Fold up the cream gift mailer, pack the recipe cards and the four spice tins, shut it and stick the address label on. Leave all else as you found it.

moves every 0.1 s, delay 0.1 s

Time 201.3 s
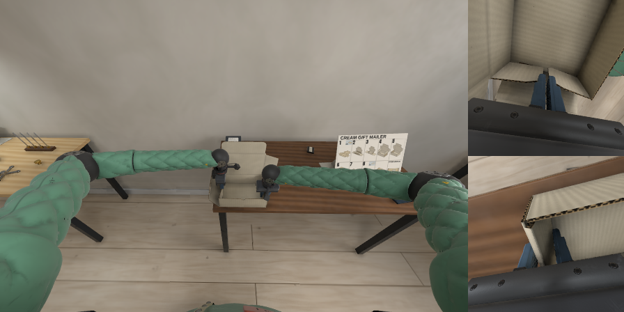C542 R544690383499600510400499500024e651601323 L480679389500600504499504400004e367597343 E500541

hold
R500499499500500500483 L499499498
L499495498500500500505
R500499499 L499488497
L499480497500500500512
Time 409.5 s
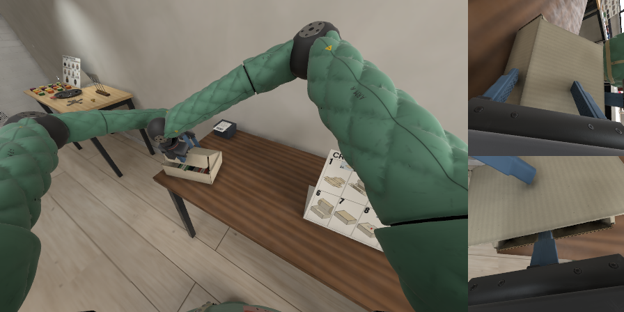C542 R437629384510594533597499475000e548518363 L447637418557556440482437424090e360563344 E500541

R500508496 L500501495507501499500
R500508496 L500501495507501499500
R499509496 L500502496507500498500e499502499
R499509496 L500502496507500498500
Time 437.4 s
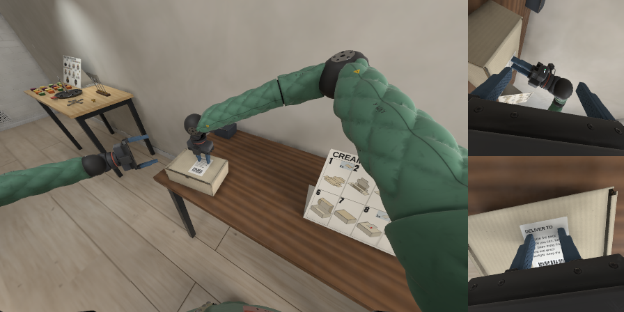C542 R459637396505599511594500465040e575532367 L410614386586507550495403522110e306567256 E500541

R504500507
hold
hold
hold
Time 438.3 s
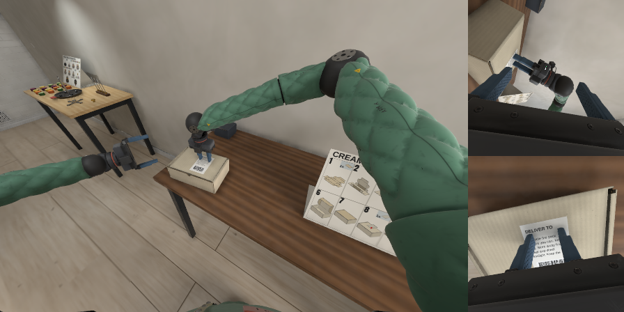C542 R459637396505599512594499465040e574531367 L410614385586507550495403522110e306567255 E500541

R499501494
hold
hold
hold
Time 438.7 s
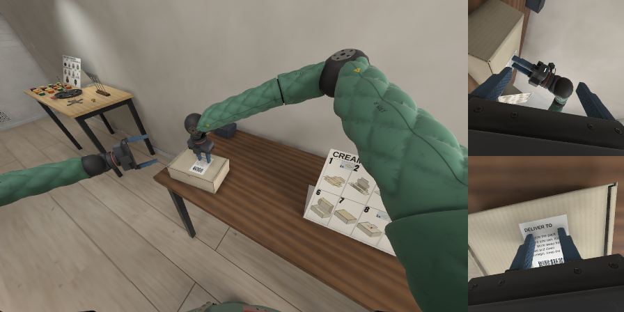C542 R459637395505599512594499465040e574531367 L410614385586507550495403522110e306567255 E500541

R501497499
R501493500499500501467
R502493505496501502500
R503496508494502503500
R503499507495502502500
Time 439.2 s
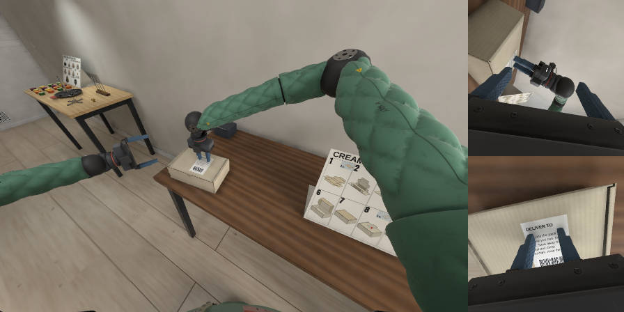C542 R459636397503600508593500464017e577533367 L410614385586507550495403522110e306567255 E500541

R502500504497501501500
R501503501
R501504499500500500540
R500503498500500500540
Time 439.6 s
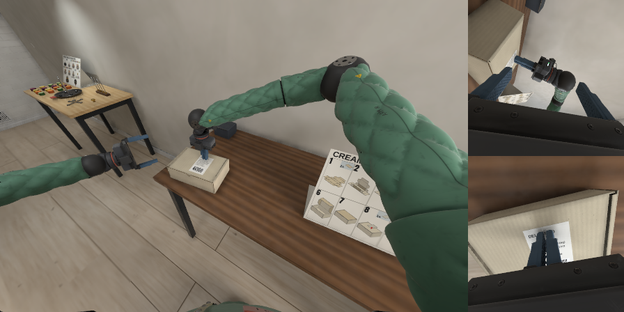C542 R460637398502600504593499463004e577535367 L410614385586507550495403522110e306567255 E500541

R500502498500500500540
R501502499500500501540
R500502500500500501522
hold
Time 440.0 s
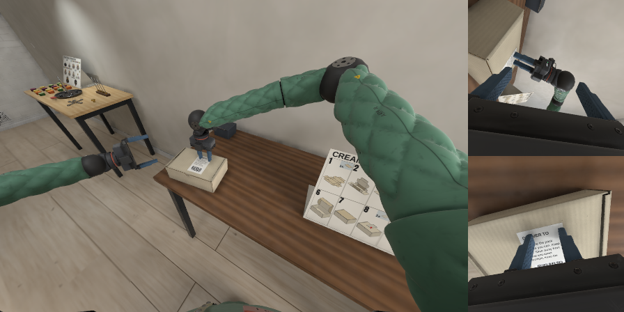C541 R459637399502600504593500463052e577536368 L410614386586507550495403522110e306567256 E500541

hold
R502502499500500500500
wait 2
R501498498
R499494495500500500460
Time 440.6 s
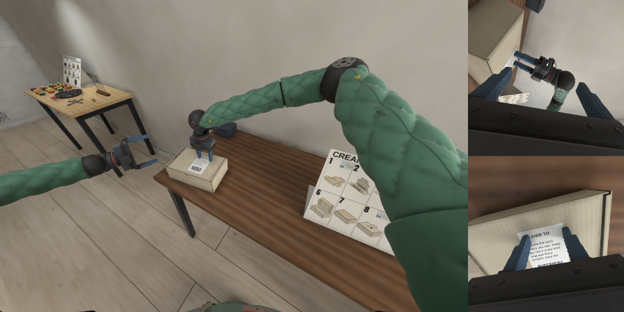C542 R459637399502600504593500463054e577535368 L410614385586507550495403522110e306567256 E500541

R493494489500499500460
R489495483500499500460
R491499485500499500477
R495501491e489504501
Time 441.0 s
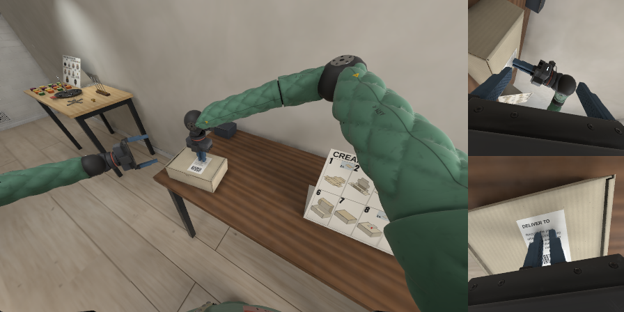C542 R456636393502600504593499464004e574534367 L410614385586506550495403522110e306567255 E500541

R498503496e490506502
R500504499500500500540e492507502
R501502500500500500540
R501502498500500500538
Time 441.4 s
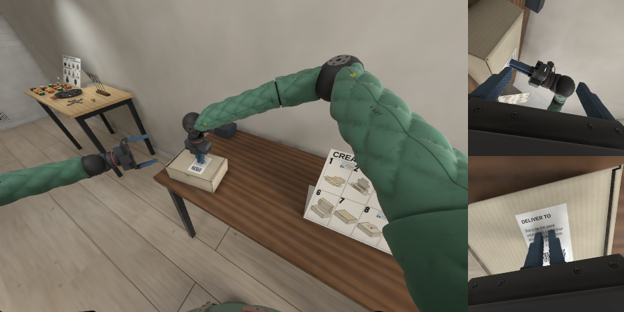C542 R455637393502600504593499464032e573534368 L410614385586507550495403522110e306567255 E500541

hold
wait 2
R501501499
R500497498
R499494496500500500460
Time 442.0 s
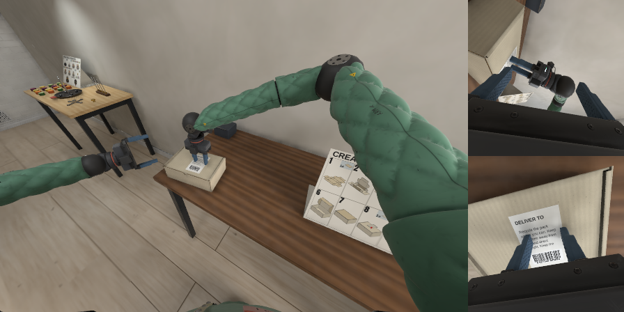C542 R455637393502600504593500464048e573534368 L410614386586507550495403522110e306567256 E500541

R496493490500500500460
R494495484500500500460
R494499486500500500478
R497502491
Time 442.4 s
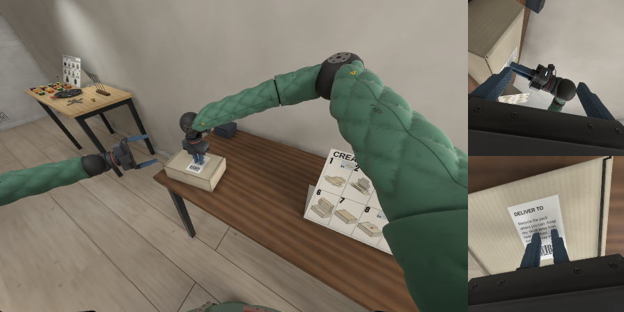C542 R453635388502600504593499464004e571533367 L410614385586507550495403522110e306567255 E500541

R499505495
R500505498500500501540
R501503499500500501540
R501502499500500500540
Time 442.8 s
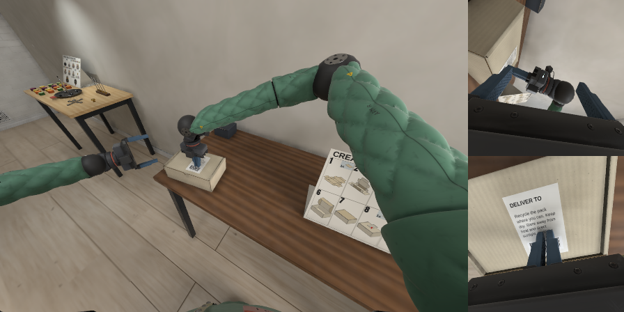C542 R452637387502600504593500464008e571534368 L410614385586507550495403522110e306567255 E500541

R502502499500500500529
hold
hold
hold
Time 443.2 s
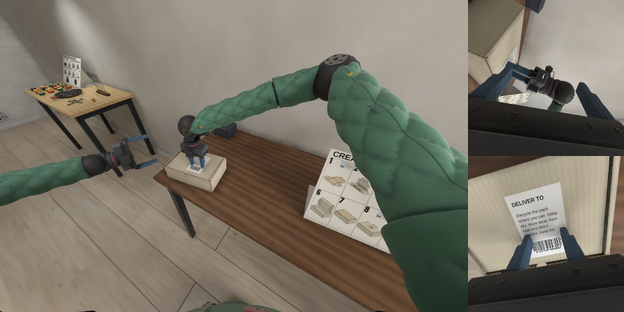C542 R452637387502600504593500464048e571534368 L410614386586507550495403522110e306567256 E500541

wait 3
R501497498
R499493495500500500460
R495492489
R491495484
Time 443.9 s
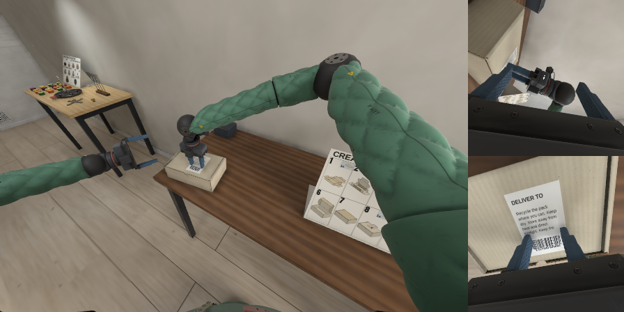C542 R451635385502600504593500464042e570533367 L410614385586507550495403522110e306567255 E500541

R492499486
R495501491
R499503496
R501505498500500500540
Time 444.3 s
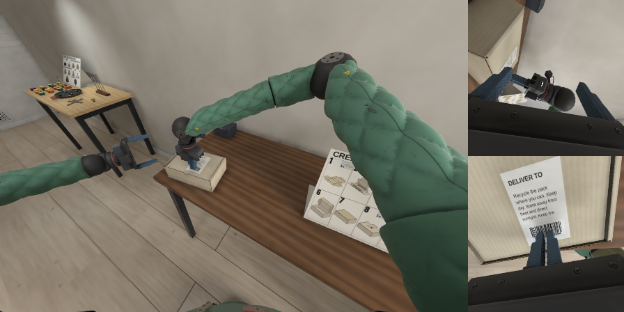C542 R448636381502600504593500464005e568533368 L410614385586507550495403522110e306567255 E500541

R501504499500500500540
R501501499500500500540
R501501499500500500532
hold
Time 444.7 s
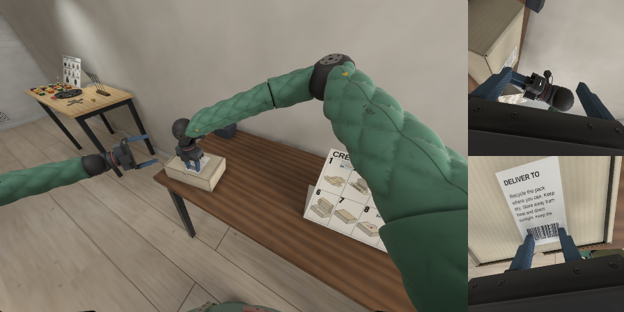C542 R448637381502600504593500464050e567534368 L410614386586507550495403522110e306567256 E500541

hold
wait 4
R501489500e497497500 L495494501
R503475499500500500515e500489498 L489488503
R507460497e507482496 L485483504
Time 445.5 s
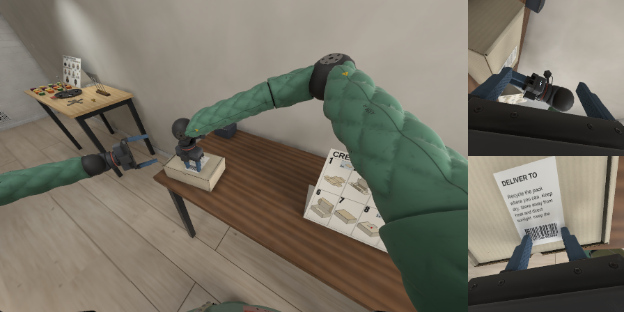C542 R448635381502600504593499464050e568531367 L408613386586507550495403522110e306566254 E500541

R512452494500500501534e513479494 L482481504
R515448495e516476493 L479479505
R517451496499500500531 L479481505
R516451497 L479481506
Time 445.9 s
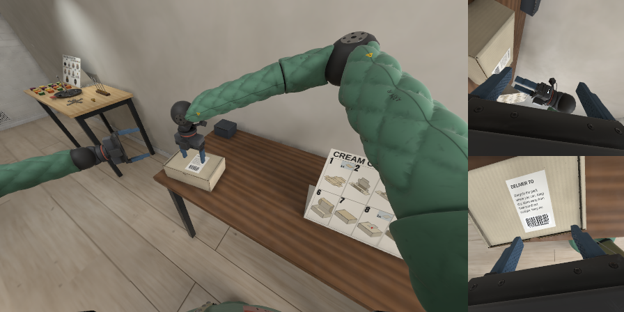C542 R453615380501600504593500464095e577519364 L400605388586507550495403522110e305563251 E500541

R516455497500500500508 L480484506
R513465496 L484487505
R510475497e504490495 L490489503
R506488498 L496493501
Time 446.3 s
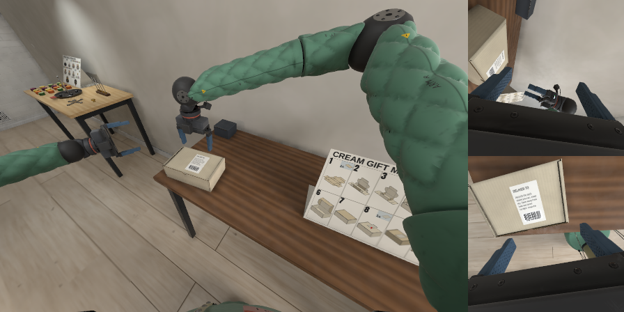C542 R459598378501600504594500465110e584511360 L392600391586507550495403522110e305562250 E500541

hold
hold
R501499499
hold
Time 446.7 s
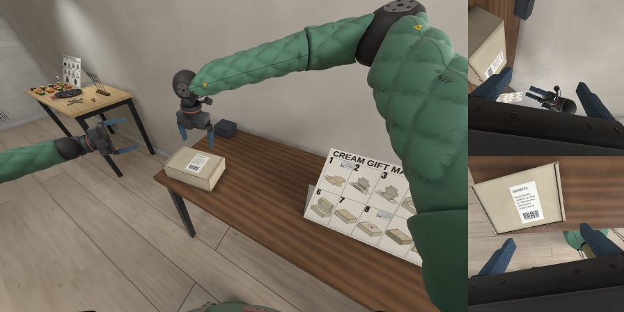C542 R460596379501600504593500465110e585510359 L391598392586507550495403522110e305562250 E500541

hold
hold
hold
hold
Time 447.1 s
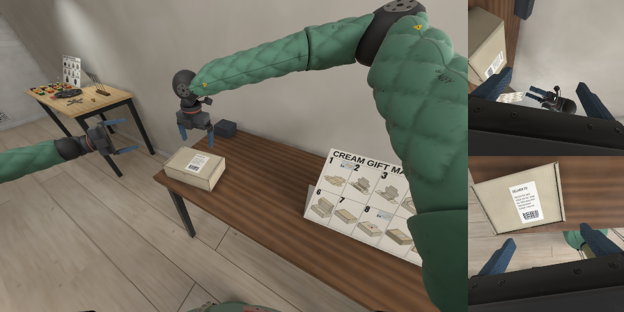C542 R460596378501600504593500464110e585510359 L391598391586507550495403522110e305562250 E500541

hold
hold
hold
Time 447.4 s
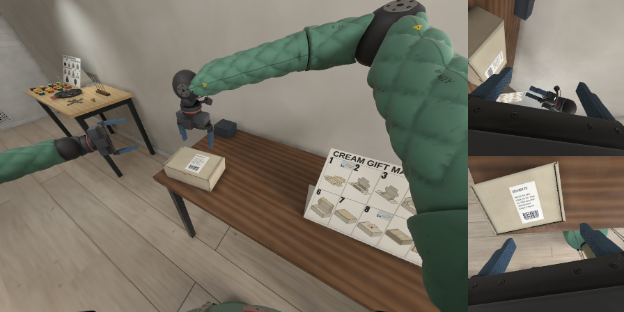C542 R460596378501600504593500464110e585510359 L391598391586507550495403522110e305562250 E500541

hold
hold
hold
hold
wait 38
done
